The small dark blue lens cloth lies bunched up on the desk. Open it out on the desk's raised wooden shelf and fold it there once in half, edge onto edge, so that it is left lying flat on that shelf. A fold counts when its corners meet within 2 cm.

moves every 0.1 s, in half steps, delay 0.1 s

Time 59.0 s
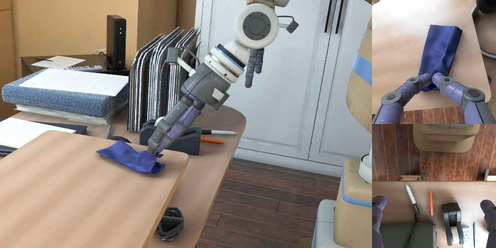C520 R547565528500600500470500404126t500426646i500574647e575478572 L496570422441579484532541585000t500505648i500490648e533483395

L503502512463500514500e473478660
L503502510465500512500e489490658
L503500506479500509500e498498601
L504498503
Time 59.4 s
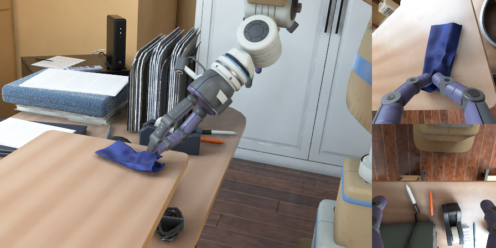C520 R547565528500600500470500404126t500426646i500574647e575478571 L495571424434567466528563572000t500505648i500490648e530480424

L504498500498500500500
hold
hold
hold
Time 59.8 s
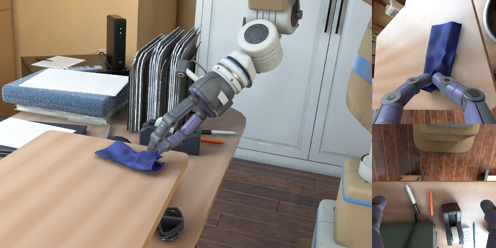C520 R547565528500600500470500404126t500426646i500574647e575478571 L495571424434566465527565571000t500505648i500490648e530480425

hold
hold
L504502502492500503500e497508529
L504506502487500506500e501516560
L503508506487500506500
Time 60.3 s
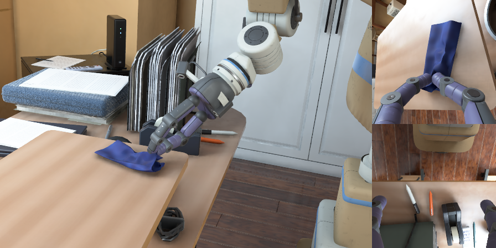C520 R547565528500600500470500404126t500426646i500574647e575478571 L495572423432563462526568568000t500505648i500490648e530482431

L503506508490498503500
L504502503
L504502502498500500500
hold
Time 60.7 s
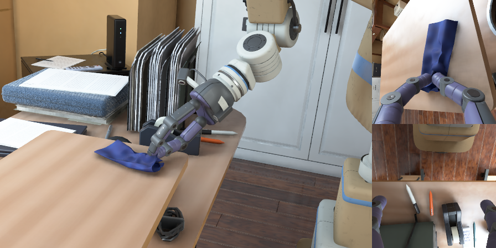C520 R547565528500600500470500404126t500426646i500574647e575478571 L496573424432561459525572565000t500505648i500490648e530484437

hold
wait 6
L502496500502500500500
L502494498514500496500t500494497i500510496e501478460
L502492496527500491500t500501498i500504498
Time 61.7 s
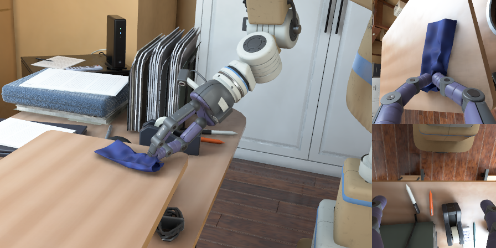C520 R547565528500600500470500404126t500426646i500574647e575478571 L495573424432562460525571566000t500505648i500490648e530483434

L504492498535500488500t500507498i500498498
L504494502537500486500t500509499i500496499
L505494505537500486500i500494500e518494361
L503494506535500488500i500496500e520516361
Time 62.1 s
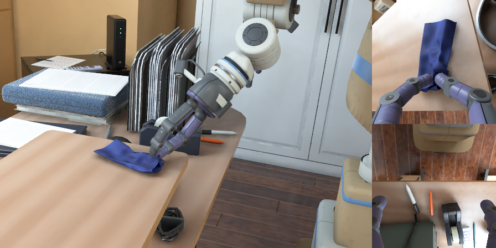C520 R548565528500600500470500404126t500426646i500574647e575478571 L496573424438575476530550581008t500513646i500488646e533477408

L502494504523500493500t500501500
hold
hold
hold
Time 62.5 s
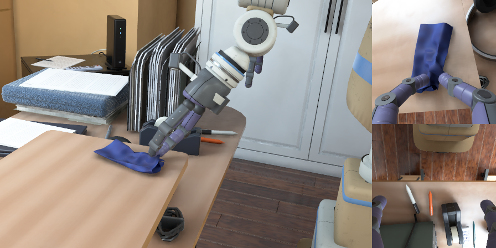C520 R547565528500600500470500404126t500426646i500574647e575478572 L496573425442580487532537587012t500515646i500486646e535479397

L504484500506500497500t500506500i500494500e510512463
L507472495513500494500t500509500i500491500e524518431
L515464490519500494500
L523458491521500493500
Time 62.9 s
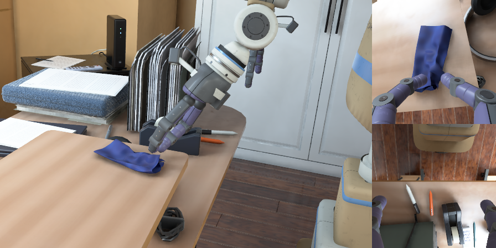C520 R547565528500600500470500404126t500426646i500574647e575478571 L497569425444583492533531589025t500521646i500480646e540481385

L529456492523500491500
L530460494521500491500
L520474498513500494500
hold
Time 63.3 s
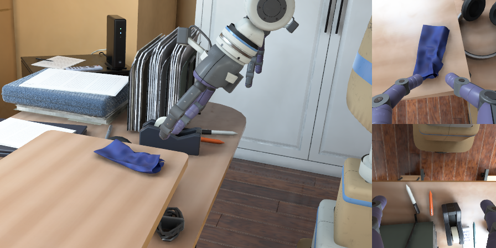C520 R548565528500600500470500404126t500426646i500574647e575478572 L502562423448585506534515593030t500524646i500477646e550484371

L502496502
hold
L504492500t500506500i500494500
L500466502502500500500t500515500i500485500
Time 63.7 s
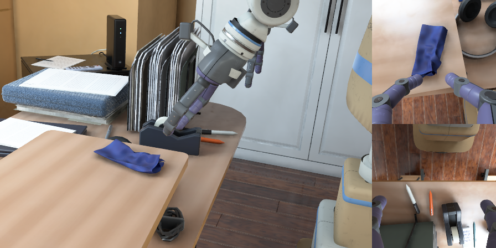C520 R547565528500600500470500404126t500426646i500574647e575478572 L502561423449586506535514593031t500524646i500477646e550484371

L494436503504500498500
L490420503506500497500
L491420505506500497500e522474497
L489420505506500499500e521470504
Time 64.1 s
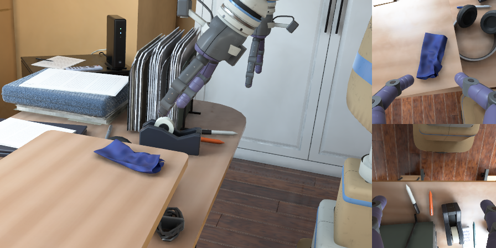C520 R548565528500600500470500404126t500426646i500574647e575478572 L500549424450586509535510593059t500538646i500463646e555480369

L491424505504500500500
L496452502
L500480502
L502494502500500500500
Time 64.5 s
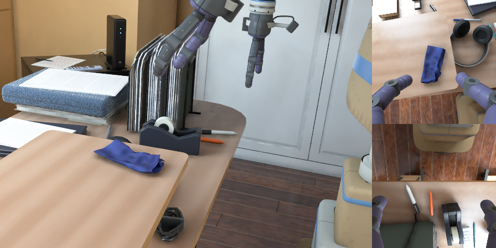C520 R547565528500600500470500404126t500426646i500574647e575478572 L499537424451586511535507593060t500538646i500462646e557476370

hold
hold
L502498502
hold
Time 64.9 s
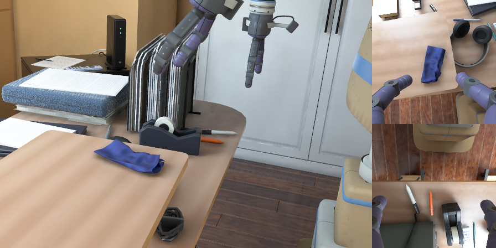C520 R547565528500600500470500404126t500426646i500574647e575478572 L498537424451586512535507593060t500538646i500462646e557476370

hold
hold
hold
hold
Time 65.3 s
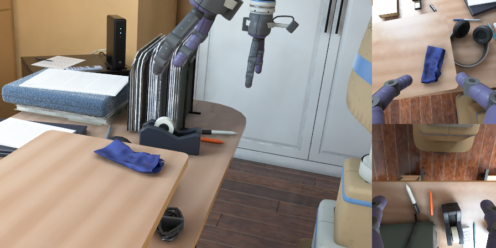C520 R547565528500600500470500404126t500426646i500574647e575478572 L498537424451586512535507593060t500538646i500462646e557476370

done
